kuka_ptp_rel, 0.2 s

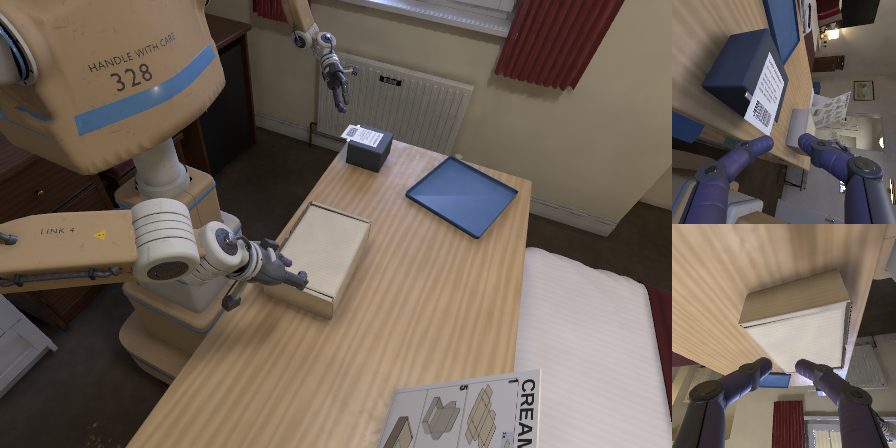R joints 73 42 -83 91 -50 6 -28, 464 -143 160, 19 61 -77, -95 30 0, 22, tips 0 -20 146, 0 19 147. L joints 23 84 -103 72 61 48 -96, 294 486 134, 65 -67 -37, 26 -27 93, 23, tips 0 22 146, 0 -18 146. Torso joints 572. Base. Camera 672 -502 736, -24 64 -73, 91 42 7

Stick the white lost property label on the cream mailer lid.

R: GRIP(22.2)
L: PTP_REL {A1 -7.31, A2 -7.48, A3 5.25, A4 -12.23, A5 11.45, A6 1.58, A7 10.32}
L: GRIP(25.6)
L: SET_thumb({thumb_x 0.0, thumb_y 3.6, thumb_z 1.3})
L: SET_index({index_x 0.0, index_y -9.8, index_z 3.3})
